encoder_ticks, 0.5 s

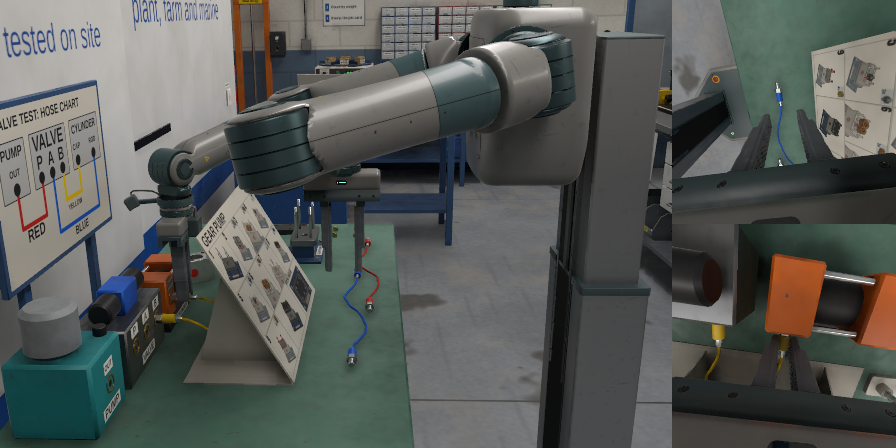R joints 75 6 -93 61 -100 79 56, 692 2 73, -1 0 -100, 0 -100 0, 15. L joints 81 37 -95 143 77 -90 17, 363 139 186, 0 0 -100, 100 0 0, 40. Torso joints 802. Base. Camera 307 1303 607, 6 -96 -29, -100 -5 -2
2900,2122,992,2745,905,2949,2683,15,2965,2466,967,3676,2925,1027,2239,40,802,0,0,2048

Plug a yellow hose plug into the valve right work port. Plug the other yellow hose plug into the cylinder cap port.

2901,2115,991,2724,899,2941,2673,1,2965,2466,967,3674,2926,1028,2236,40,802,0,0,2048
